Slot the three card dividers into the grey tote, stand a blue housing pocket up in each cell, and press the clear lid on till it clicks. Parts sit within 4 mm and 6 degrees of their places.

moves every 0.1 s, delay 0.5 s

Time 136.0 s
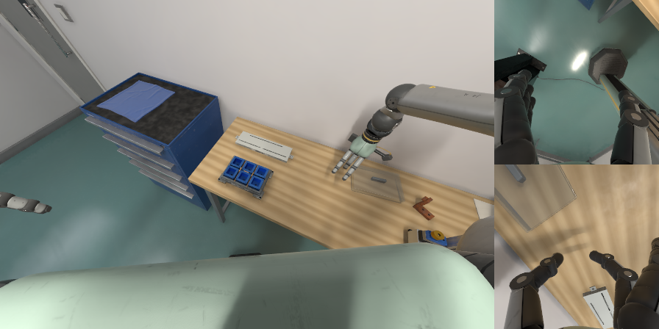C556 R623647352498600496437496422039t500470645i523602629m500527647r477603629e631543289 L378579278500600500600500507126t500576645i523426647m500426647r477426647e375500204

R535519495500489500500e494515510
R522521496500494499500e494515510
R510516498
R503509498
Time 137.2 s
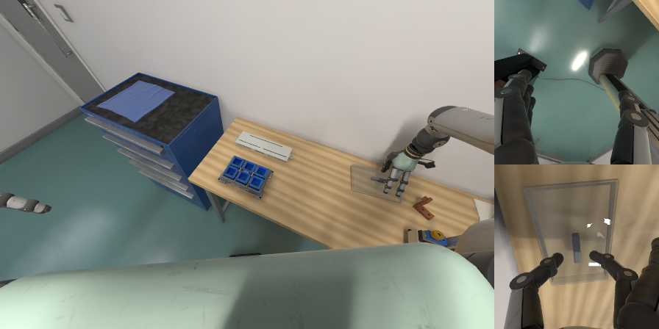C556 R657660346499600495469495405039t500470645i523602629m500527647r477603629e631554289 L378579278500600500600500507126t500576645i523426647m500426647r477426647e375500204

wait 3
R499504499t500503500m500496500
R498510498500499501500t500504500m500495500
R497515497t500504500m500495500
R498516498t500504500m500495500
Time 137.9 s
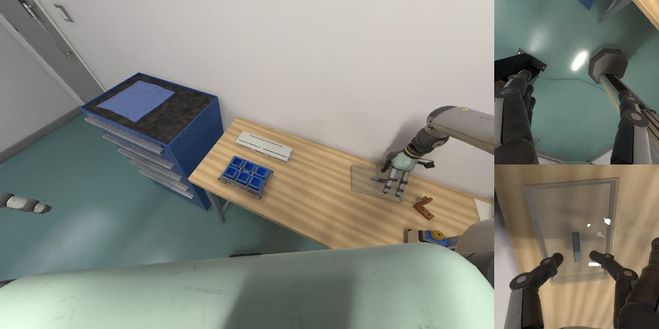C556 R657660346499600495469495405039t500470645i523602629m500527647r477603629e631554289 L378579278500600500600500507126t500576645i523426647m500426647r477426647e375500204

R499513498t500504500m500495500
R500509499t500504500m500495500
Rt500504501m500494500
Rt500504501m500494500
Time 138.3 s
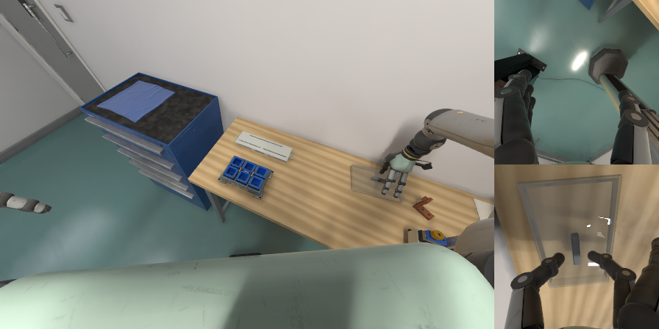C556 R656665346498600495470494405032t500473645i523602629m500523647r477603629e630556290 L378579278500600500600500507126t500576645i523426647m500426647r477426647e375500204

R499500498t500504500m500494500
Rt500506500m500494500
R499501498500500500500t500506500m500499500
Rt500506499
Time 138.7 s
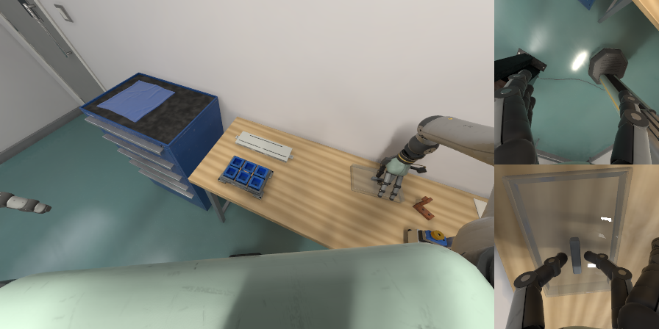C556 R656669346498600495470494405021t500478645i523602629m500517647r477603629e630558291 L378579278500600500600500507126t500576645i523426647m500426647r477426647e375500204

Rt500506499
Rt500506499
Rt500505500
Rt500501500m500497499
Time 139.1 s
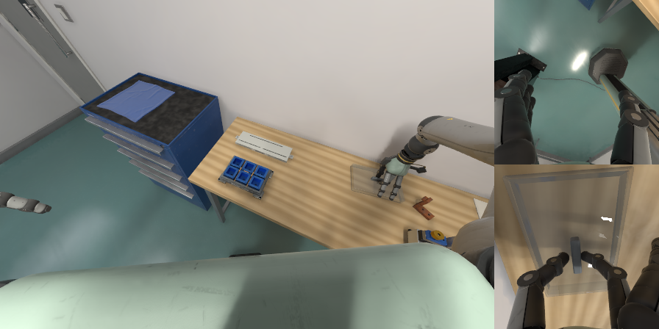C556 R656669346498600495470495405015t500481645i523602629m500513647r477603629e630558291 L378579278500600500600500507126t500576645i523426647m500426647r477426647e375500204

R499499497t500512495i500498502m500478490r500498502
R500496497t500523487i500496503m500462477r500496504
R500489498t500532480i500494505m500455466r500494505
R497479499i500494505r500494505
R493471499i500494505m500455466r500494505
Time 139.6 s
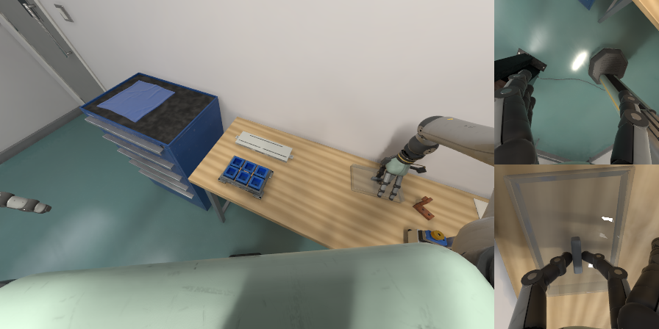C556 R656669346498600495470495405011t500485645i523602629m500514647r477603629e630558291 L378579278500600500600500507126t500576645i523426647m500426647r477426647e375500204

R484467500i500493505r500494505
R475467501500501500500i500493504r500493505 L499500498
R466472501i500493504r500493505
R457476503499501500500i500493504
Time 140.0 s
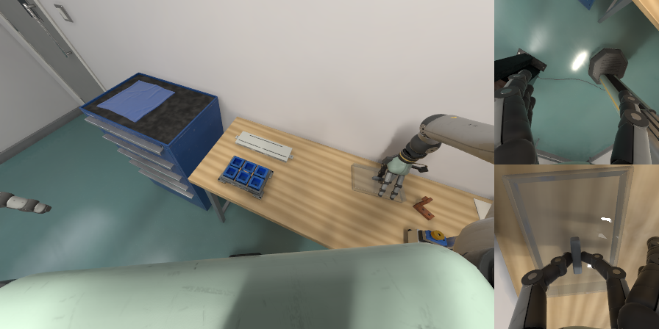C556 R655663345498600495470495405007t500487644i523597634m500511646r477597634e631556289 L378579278500600500600500507126t500576645i523426647m500426647r477426647e375500204

R449481503499502501500r500495503
R443485504i500495503r500498501e497492505
R440488503500502501500i500495503
R436489503i500495503r500498501
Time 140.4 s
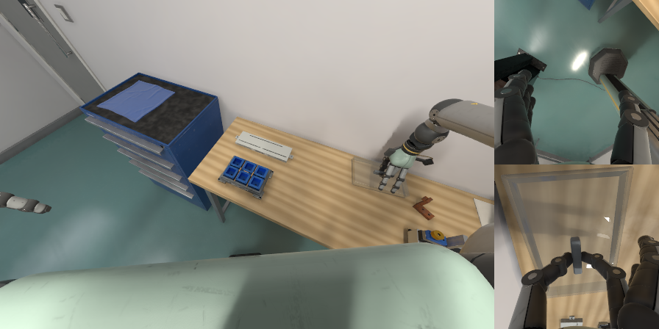C556 R643651346498600495469495405006t500487644i523588639m500511646r477589640e635550283 L379579278500600500600500507126t500576645i523426647m500426647r477426647e375500204

R436491502499502500500i500495503
R436493502499502501500
R439496503r500497501e483496524
R441498503500501501500e480495526
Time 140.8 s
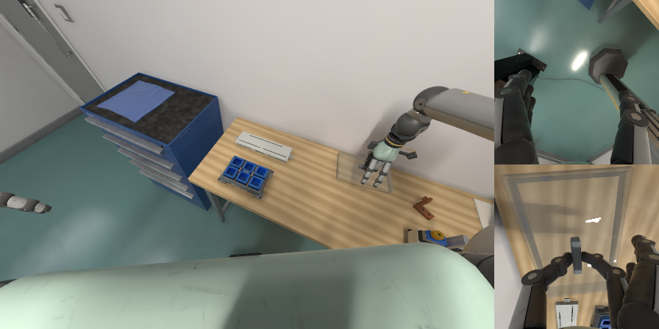C556 R622645348497600495467494406006t500487644i523583642m500511646r477586641e634547284 L379579278500600500600500507126t500576645i523426647m500426647r477426647e375500204

R440498504500502501500e477495528
R438498503500502501500t500530482i500499500r500496502e472493530
R437499502500502501500e466493532
R437499502e464499531
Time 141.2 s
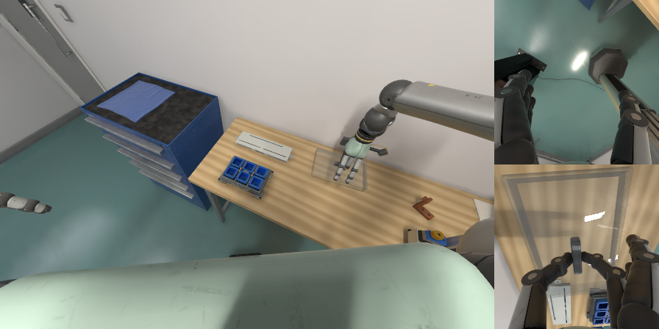C556 R595643350497600494464494407006t500487644i523579645m500512646r477584643e629545293 L379579278500600500600500507126t500576645i523426647m500426647r477426647e375500204

R436500503500501501500e462503530
R436501503499502501500e458505529
R437500503e455505527
R436500503500502501500e453503525
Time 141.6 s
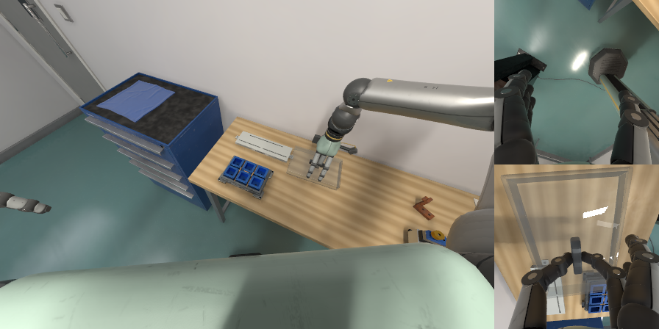C556 R565643352496600494461493408006t500487644i523577645m500512646r477579645e617543306 L379579278500600500600500507126t500576645i523426647m500426647r477426647e376501204

R437501503
R439503502500501500500
R444505501500501500500
R449506502500502501500
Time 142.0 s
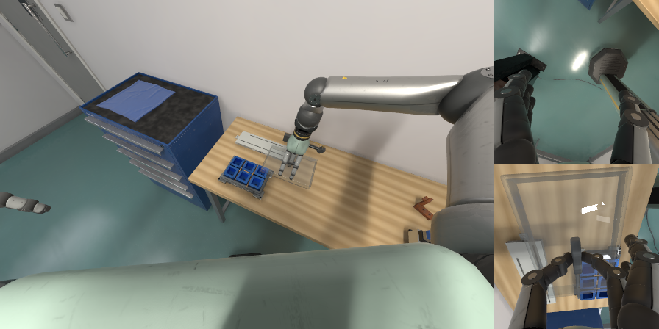C556 R540643353496600493460492409006t500487644i523577645m500512646r477578645e599544318 L379579278500600500600500507126t500576645i523426647m500426647r477426647e376500204

R463510502
R474513501
R487511500
R496508499
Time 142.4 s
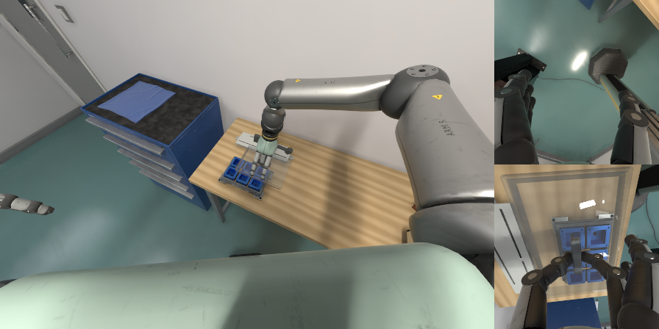C556 R513646355496600493458492410006t500487644i523577645m500512646r477578645e577548326 L379581278500600500600500507126t500576645i523426647m500426647r477426647e376501204

hold
hold
hold
R501499499
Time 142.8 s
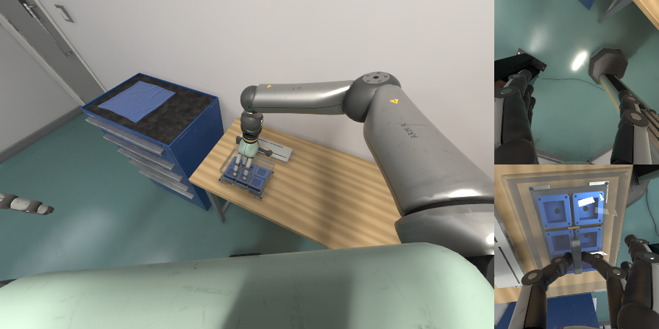C556 R501652356495600493456491410006t500487644i523577645m500512646r477578645e565553328 L379581278500600500600500507126t500576645i523426647m500426647r477426647e376501204

hold
hold
R503499499
hold
hold
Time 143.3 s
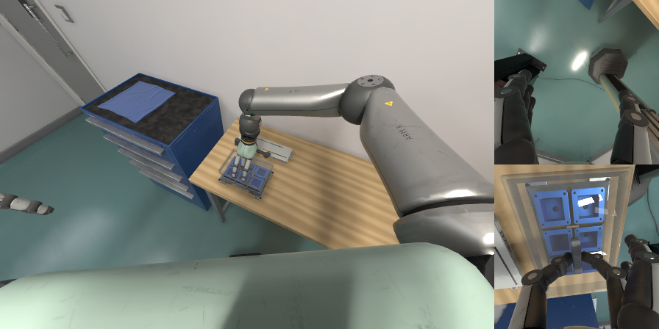C556 R500653356495600493456492410006t500487644i523577645m500512646r477578645e564554328 L379580278500600500600500507126t500576645i523426647m500426647r477426647e376501204

hold
R502512499499500501500 Le502504502
R503523500497499501500
R504520500
R501507500
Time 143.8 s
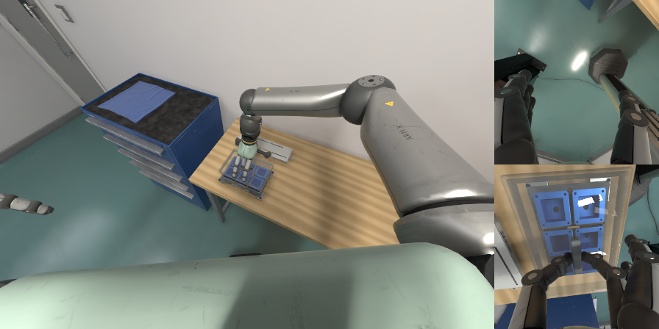C556 R501653356495600493456492410006t500487644i523577645m500512646r477578645e565554328 L379580278500600500600500507126t500576645i523426647m500426647r477426647e376501204

R500502498
R498500497
R498499497
R499499498
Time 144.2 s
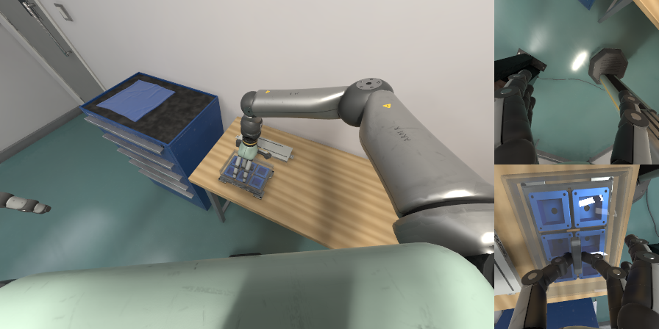C556 R501658356494599490457489410006t500487644i523577645m500512646r477578645e564557328 L379578278500600500600500507126t500576645i523426647m500426647r477426647e376500203

R499501499501500499500
R500502499501501498500
R500502498501501498500
R501501498501500498500
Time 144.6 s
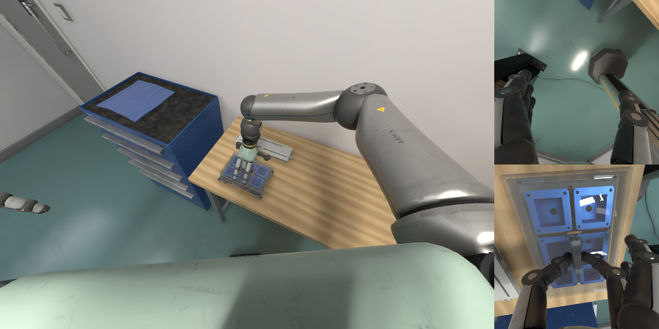C556 R500659355494599490457489410006t500487644i523577645m500512646r477578645e563557328 L379579278500600500600500507126t500576645i523426647m500426647r477426647e376500203

hold
R502499499
hold
hold
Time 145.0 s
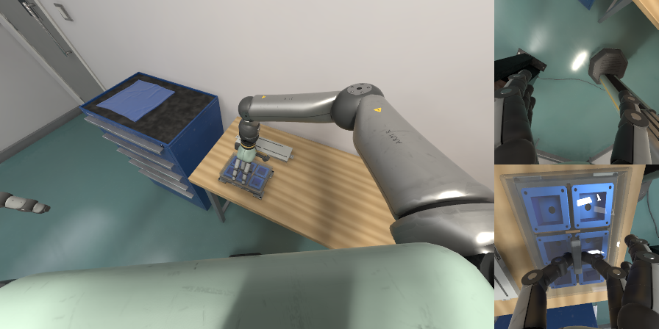C556 R500660355496600492456491410006t500487644i523577645m500511646r477578645e561558328 L379579278500600500600500507126t500576645i523426647m500426647r477426647e376500203

R501500499
R502503500499500501500
R502505499
R502505499
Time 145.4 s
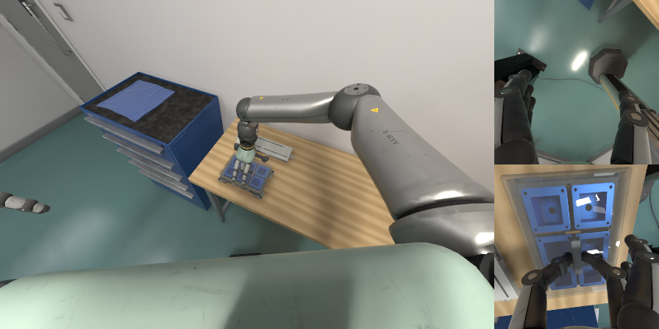C556 R500660355497600492457492410006t500487644i523577645m500512646r477578645e560558328 L379579278500600500600500507126t500576645i523426647m500426647r477426647e376500203

R502508499
R502510499
R502512499
R502513498
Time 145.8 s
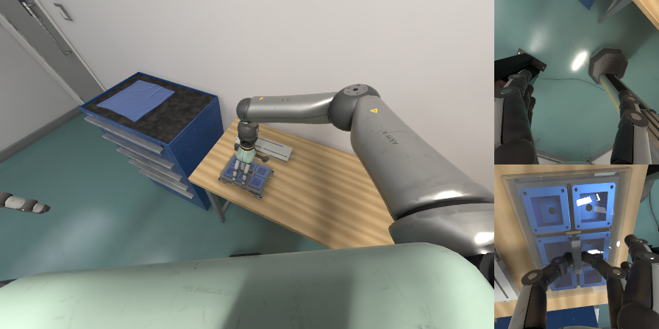C556 R500661356497600492457491410006t500487644i523577645m500512646r477578645e561559328 L379579278500600500600500507126t500576645i523426647m500426647r477426647e376500204

R501500500500500500500
R501499499
hold
hold
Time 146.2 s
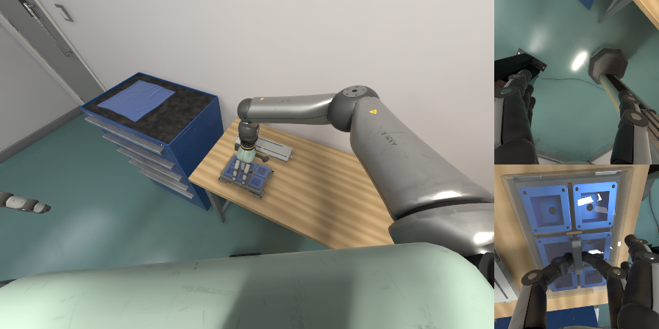C556 R500662357496600492457491410006t500488643i523577645m500512646r477578645e560559329 L379579278500600500600500507126t500576645i523426647m500426647r477426647e376500205

hold
hold
R502500499
hold
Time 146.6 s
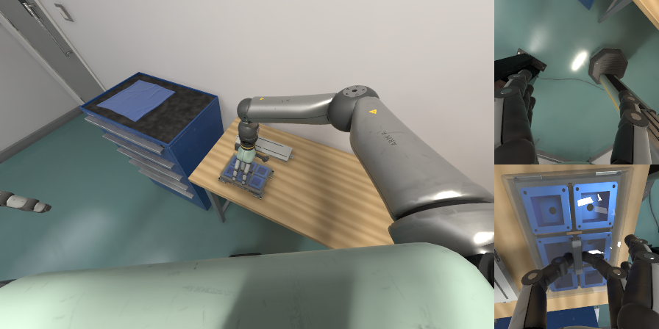C556 R500661356497600492457491410006t500488643i523577645m500512646r477578645e561559328 L379579278500600500600500507126t500576645i523426647m500426647r477426647e376500204

R502499499
R502498498
hold
hold
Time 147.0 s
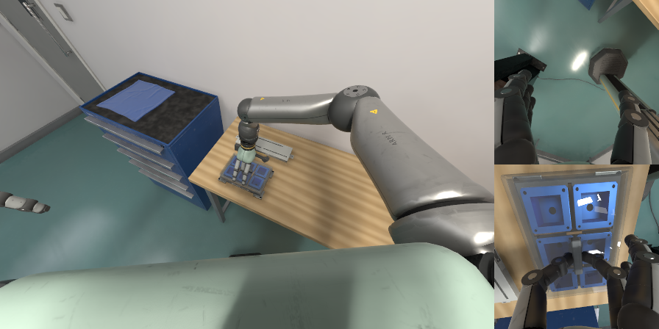C556 R500661356496600492457491410006t500488643i523577645m500512646r477578645e561559328 L379578278500600500600500507126t500576645i523426647m500426647r477426647e376500204

R501499499500500500500t500516493m500474487
R502500499t500500499m500499500
Rt500499500m500500501
R502499498m500500499
Rt500500499m500500499
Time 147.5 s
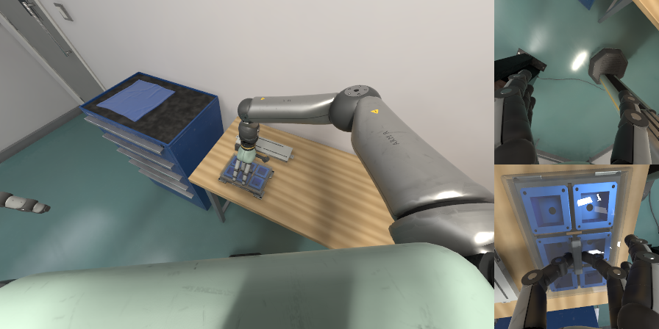C556 R500661356496600492457491410006t500488643i523577645m500512646r477578645e561559328 L379579278500600500600500507126t500576645i523426647m500426647r477426647e377500203

R501498499t500499500m500500499
R501497499t500495500i500502499m500504500r500502499
R500496499t500489501i500512494m500509500r500513493
R500493499t500487501i500517491m500512500r500514492
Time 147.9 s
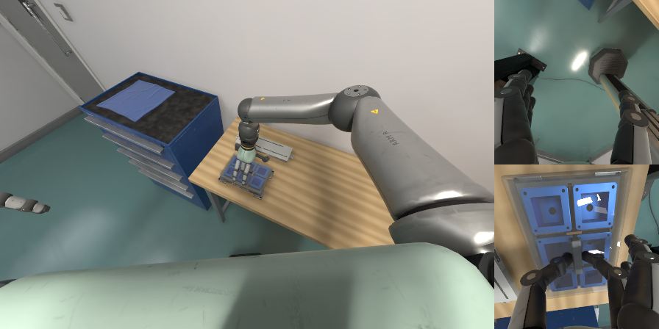C556 R500661356497600492457491410011t500485644i523577645m500514647r477578645e561559328 L379579278500600500600500507126t500576645i523426647m500426647r477426647e377500204

R501489499t500486501i500514492m500512500r500514492
R502480499t500487501i500513491m500511500r500511492
R502472499t500487500i500510492m500511500r500510492e502479502
R502466498502500499500t500487500m500511500r500508494e502471501
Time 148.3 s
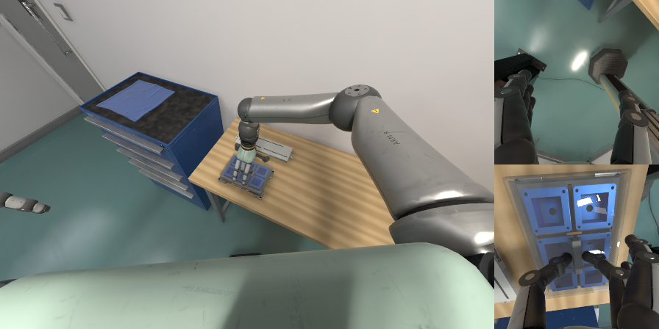C556 R500660356497600492457491410019t500481644i523580644m500518647r477582644e561558328 L379578278500600500600500507126t500576645i523426647m500426647r477426647e376500203

R501464497503500499500t500488500m500511500e500467499
R499466495503500499500t500492500i500502498e497466498
R499470493503500498500
R497475490r500502498
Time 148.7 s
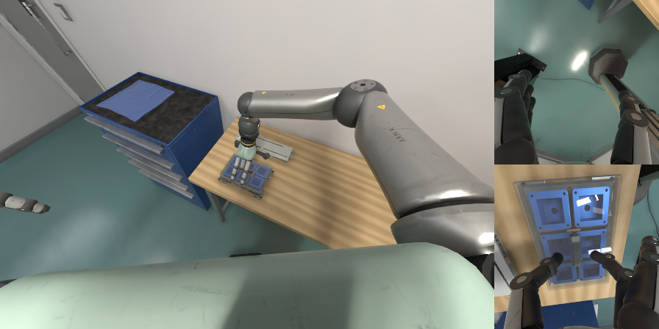C556 R500653356496600492457491410047t500467645i523598633m500532647r477598633e563553328 L379579278500600500600500507126t500576645i523426647m500426647r477426647e376500203

R495480488502500499500e496483498
R494485487e494480497
R494490485501500499500e493487498
R495494487501500500500e495495499
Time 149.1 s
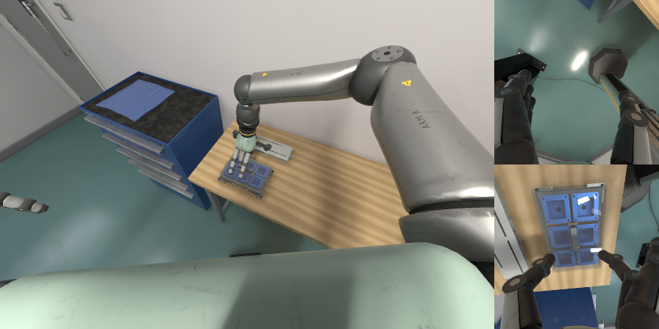C556 R500638354499600497456497410068t500456645i523602630m500542647r477601631e563539328 L379578278500600500600500507126t500576645i523426647m500426647r477426647e377500204

R497497491
R500499495500500500500
hold
hold
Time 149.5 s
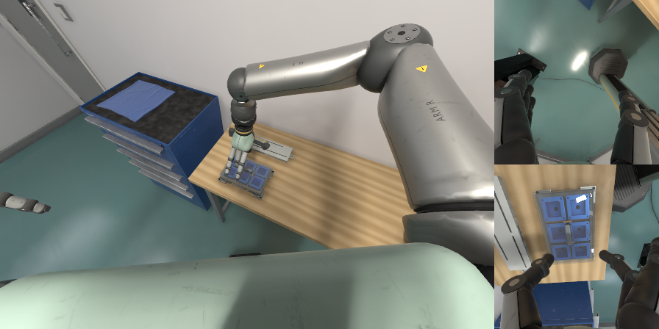C556 R497632349500600499456499410069t500455645i523602629m500542647r477601631e562532326 L379579278500600500600500507126t500576645i523426647m500426647r477426647e376500204

hold
hold
hold
hold
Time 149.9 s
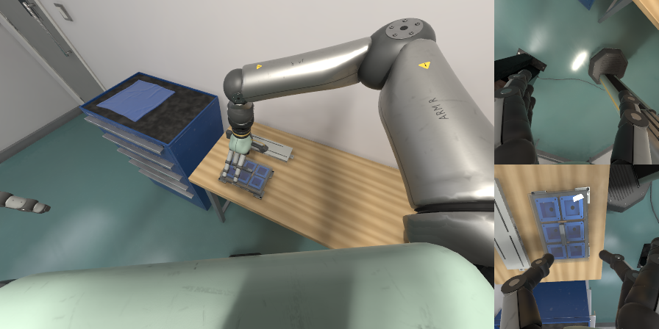C556 R496631347500600500456500410069t500455645i523602629m500542647r477601631e562531326 L379579278500600500600500507126t500576645i523426647m500426647r477426647e376500204

hold
hold
hold
hold
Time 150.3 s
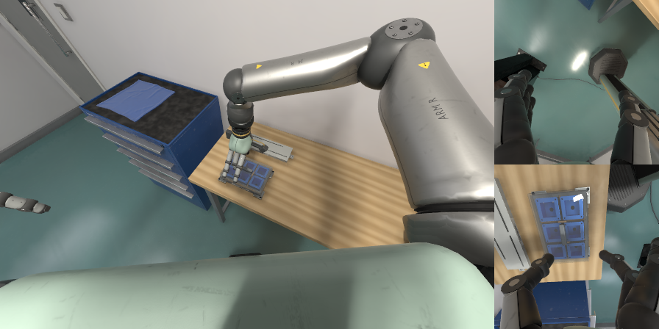C556 R496631347500600500456500410069t500455645i523602629m500542647r477601631e562531326 L379579278500600500600500507126t500576645i523426647m500426647r477426647e376500204

hold
hold
hold
hold
